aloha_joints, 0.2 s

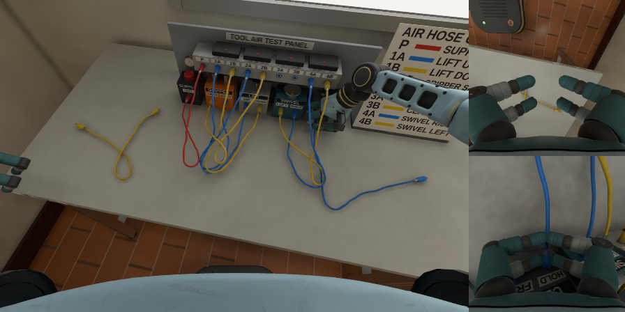R joints 75 42 -100 61 110 -56 -69, 574 -253 30, 10 35 -93, 17 92 36, 0, tips 19 -7 108, 19 6 108, -19 11 108, -19 -12 108. L joints 93 110 -94 125 89 -90 -75, 301 453 192, 1 0 -100, 0 100 0, 28, tips 19 22 109, 19 -22 109, -19 -22 109, -19 22 109. Torso joints 749. Base. Head 0 60. Camera 114 2 613, 51 0 -86, 0 -100 0
[1.627, 1.927, -1.634, 2.188, 1.549, -1.571, -1.312, 0.25, 0.019, 0.022, 0.109, 0.019, -0.022, 0.109, -0.019, -0.022, 0.109, -0.019, 0.022, 0.109, 1.305, 0.736, -1.747, 1.067, 1.926, -0.977, -1.205, 0.00, 0.019, -0.007, 0.108, 0.019, 0.006, 0.108, -0.019, 0.011, 0.108, -0.019, -0.012, 0.108, 0.749, 0.000, 0.000, 0.000, -0.002, 1.040]

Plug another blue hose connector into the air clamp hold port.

[1.627, 1.920, -1.635, 2.183, 1.549, -1.571, -1.310, 0.26, 0.019, 0.022, 0.109, 0.019, -0.022, 0.109, -0.019, -0.022, 0.109, -0.019, 0.022, 0.109, 1.306, 0.726, -1.741, 1.045, 1.931, -0.989, -1.217, 0.00, 0.019, 0.002, 0.102, 0.019, -0.006, 0.097, -0.019, -0.001, 0.098, -0.019, 0.001, 0.098, 0.749, 0.000, 0.000, 0.000, -0.002, 1.039]
